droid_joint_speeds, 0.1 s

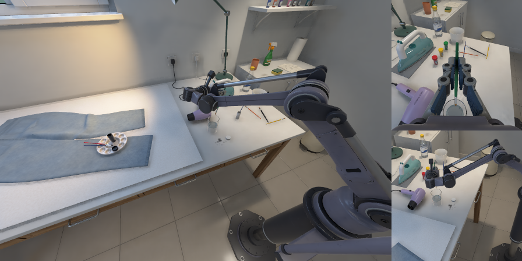R joints -30 56 116 -71 99 -87, 610 98 1015, 32 -89 -32, -94 -34 0, 4. Camera 75 452 1386, 64 -24 -73, -35 -94 0

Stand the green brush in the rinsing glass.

[0.00, 0.00, 0.00, 0.00, 0.00, 0.00, 1.00]
